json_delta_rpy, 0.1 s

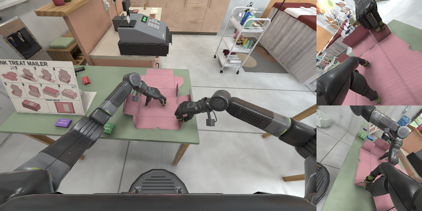R 391 -123 57, -2 10 -100, 34 94 8, 0, tips 14 38 124, 23 49 125, 6 54 125, -10 40 63, -21 39 57. L 525 20 15, 1 -3 -100, -5 100 -3, 96, tips 15 11 123, 24 -104 125, 6 -105 125, -10 -41 66, -21 -39 60. Base. Head 0 52. Camera 75 0 601, 60 0 -80, 0 -100 0

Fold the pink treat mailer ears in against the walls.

{"right": {"position": {"x": 5.9, "y": 0.0, "z": 5.0}, "index": {"index_x": -0.2, "index_y": -2.3, "index_z": 0.0}, "middle": {"middle_x": -0.3, "middle_y": -1.8, "middle_z": -0.5}, "ring": {"ring_x": 0.0, "ring_y": -0.1, "ring_z": -1.3}, "little": {"little_x": 0.1, "little_y": 0.0, "little_z": -1.3}}, "left": {"grip": 0.89}}
